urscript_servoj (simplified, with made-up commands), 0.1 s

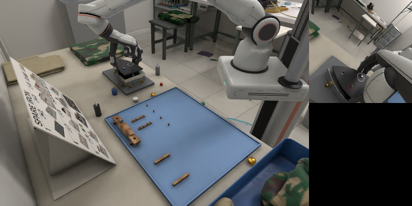R joints -9 52 59 -64 128 104, 661 8 91, -2 1 -100, -76 -65 1, 88, tips 22 12 177, 34 119 178, 9 123 178, -14 61 80, -31 59 72. Torso joints 466. Base. Camera 439 905 551, 7 -79 -61, -100 -8 -2
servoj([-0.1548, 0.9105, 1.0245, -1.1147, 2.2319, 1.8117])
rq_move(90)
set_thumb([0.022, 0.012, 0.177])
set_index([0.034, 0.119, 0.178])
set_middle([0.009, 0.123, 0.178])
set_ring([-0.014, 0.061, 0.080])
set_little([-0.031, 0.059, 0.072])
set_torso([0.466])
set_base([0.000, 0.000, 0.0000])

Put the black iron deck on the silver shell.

servoj([-0.1541, 0.9124, 1.0259, -1.1110, 2.2260, 1.8162])
rq_move(117)
set_thumb([0.022, 0.022, 0.177])
set_index([0.033, 0.114, 0.178])
set_middle([0.009, 0.118, 0.177])
set_ring([-0.015, 0.061, 0.080])
set_little([-0.030, 0.058, 0.073])
set_base([0.000, 0.000, -0.0001])
